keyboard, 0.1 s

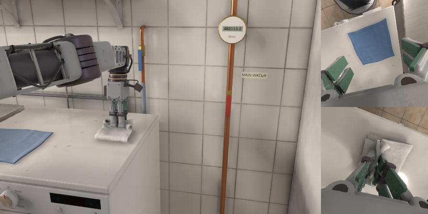R -155 426 1063, -2 99 -15, -24 -15 -96, 9. L -565 206 942, 0 100 0, -97 0 23, 112. Camera 1321, 0 33 94, 100 1 0

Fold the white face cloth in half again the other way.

R> d1 s1 x1
